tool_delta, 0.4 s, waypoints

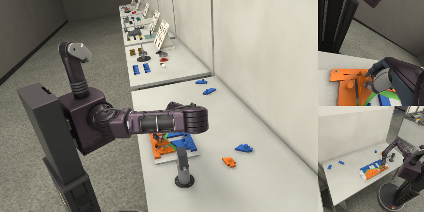R -89 721 993, 0 100 -2, -85 1 53, 9, tips 13 29 104, 20 50 105, 6 49 105, -9 35 47, -17 32 45. Base. Camera 773, -6 47 88, 99 13 0

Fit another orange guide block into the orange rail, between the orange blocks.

R499500506500500500491t501514495i499494498m499494498r500499500l501500500 B500500500
